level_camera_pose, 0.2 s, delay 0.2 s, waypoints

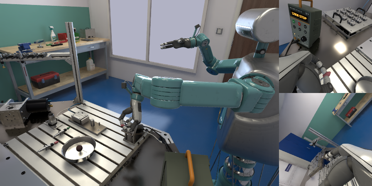R 182 162 988, -66 -5 -75, -72 32 61, 96, tips 15 -12 123, 21 106 124, 4 106 125. L -71 467 609, -70 70 -13, -58 -45 68, 0, tips 18 -37 106, 19 -58 107, 6 -45 62. Camera 1432, 1 44 90, 100 -2 0
R545541497434495425428532561096t500500500i500500500m500500500 L482617402430570487442455568000t500500500i500500500m500500500

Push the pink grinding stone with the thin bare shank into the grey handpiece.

R546540497 L483618404430570487442455568001t502490495i501510494
